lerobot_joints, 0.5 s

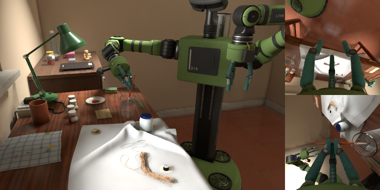R joints 105 79 -102 115 -48 36 16, 501 -188 904, 46 77 -44, 24 -58 -78, 10. L joints 142 43 -122 105 127 -89 54, 420 197 946, 0 0 -100, -6 100 0, 58. Torso joints 524. Camera 1219 288 1202, -80 -47 -37, -50 86 0
{"right_j1.pos": 104.7, "right_j2.pos": 78.9, "right_j3.pos": -102.0, "right_j4.pos": 114.8, "right_j5.pos": -47.8, "right_j6.pos": 35.6, "right_j7.pos": 15.9, "right_grip.pos": 10, "left_j1.pos": 142.3, "left_j2.pos": 42.7, "left_j3.pos": -121.6, "left_j4.pos": 104.7, "left_j5.pos": 126.7, "left_j6.pos": -89.1, "left_j7.pos": 54.5, "left_grip.pos": 57, "t1.pos": 524.5}

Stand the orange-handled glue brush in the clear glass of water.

{"right_j1.pos": 99.7, "right_j2.pos": 80.7, "right_j3.pos": -102.7, "right_j4.pos": 115.3, "right_j5.pos": -45.5, "right_j6.pos": 32.9, "right_j7.pos": 8.9, "right_grip.pos": 24, "left_j1.pos": 142.2, "left_j2.pos": 42.7, "left_j3.pos": -121.6, "left_j4.pos": 104.7, "left_j5.pos": 126.7, "left_j6.pos": -89.1, "left_j7.pos": 54.5, "left_grip.pos": 57, "t1.pos": 524.5}
